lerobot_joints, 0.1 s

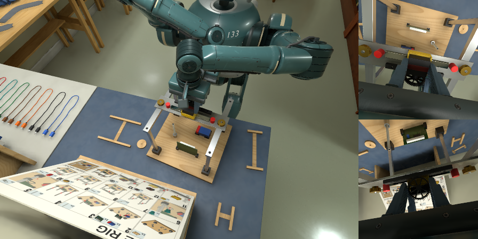R joints 141 9 -107 125 -96 80 -60, 392 -6 269, 76 -8 -64, 10 99 0, 41. L joints 119 11 -93 82 -63 96 -114, 433 -10 281, 1 -1 -100, -11 -99 1, 39. Torso joints 345. Base. Camera 775 105 805, -47 -22 -86, -32 94 -6
{"right_j1.pos": 141.3, "right_j2.pos": 9.0, "right_j3.pos": -106.5, "right_j4.pos": 124.9, "right_j5.pos": -96.4, "right_j6.pos": 79.7, "right_j7.pos": -59.8, "right_grip.pos": 38, "left_j1.pos": 118.8, "left_j2.pos": 10.9, "left_j3.pos": -93.3, "left_j4.pos": 81.8, "left_j5.pos": -62.7, "left_j6.pos": 95.5, "left_j7.pos": -114.5, "left_grip.pos": 35, "t1.pos": 344.9, "forward.pos": 0.0, "left.pos": 0.0, "turn_left.pos": 0.0}

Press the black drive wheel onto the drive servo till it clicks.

{"right_j1.pos": 141.0, "right_j2.pos": 9.2, "right_j3.pos": -107.2, "right_j4.pos": 124.3, "right_j5.pos": -97.1, "right_j6.pos": 79.6, "right_j7.pos": -60.3, "right_grip.pos": 29, "left_j1.pos": 119.0, "left_j2.pos": 11.2, "left_j3.pos": -93.1, "left_j4.pos": 82.9, "left_j5.pos": -62.1, "left_j6.pos": 95.7, "left_j7.pos": -113.8, "left_grip.pos": 0, "t1.pos": 344.9, "forward.pos": 0.0, "left.pos": 0.0, "turn_left.pos": 0.0}
